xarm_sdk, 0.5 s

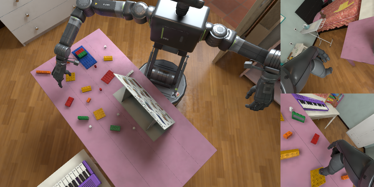R 486 -580 86, -1 0 -100, 99 -15 -1, 55, tips 15 -1 124, 15 95 125, 6 44 74, -10 40 66, -22 39 60. L 390 428 409, 0 0 -100, -97 -25 0, 26, tips 15 -26 124, 21 -67 126, 4 -67 125, -12 -68 122, -28 -70 109. Base. Camera 835 32 1223, -35 -10 -93, -33 94 3
right.set_servo_cartesian([485.5, -580.1, 85.7, -179.7, 0.1, 81.7])
right.set_gripper_position(489)
right.move_thumb(14.9, -0.9, 124.3)
right.move_index(15.1, 95.1, 125.4)
right.move_middle(6.2, 43.5, 74.2)
right.move_ring(-10.2, 40.0, 66.0)
right.move_little(-21.6, 38.9, 59.6)
left.set_servo_cartesian([389.6, 427.5, 408.9, 179.9, -0.2, -75.6])
left.set_gripper_position(229)
left.move_thumb(15.1, -26.3, 124.4)
left.move_index(20.9, -67.0, 125.6)
left.move_middle(4.1, -67.3, 124.9)
left.move_ring(-12.4, -68.3, 121.6)
left.move_little(-27.6, -70.2, 109.1)
base.move(0.0, 0.0, 0.0)

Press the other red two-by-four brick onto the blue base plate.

right.set_servo_cartesian([582.9, -531.7, 80.7, -180.1, 0.4, 88.8])
right.move_index(15.2, 95.3, 125.3)
right.move_middle(6.2, 43.6, 74.3)
right.move_ring(-10.2, 40.1, 66.1)
right.move_little(-21.3, 38.9, 59.6)
left.set_servo_cartesian([390.3, 427.8, 408.5, 179.9, -0.3, -75.6])
left.move_thumb(15.1, -26.4, 124.4)
left.move_index(20.9, -67.1, 125.6)
left.move_middle(4.1, -66.8, 125.4)
left.move_ring(-12.5, -69.0, 121.7)
left.move_little(-27.5, -70.0, 109.1)
base.move(-0.1, 0.0, 0.0)
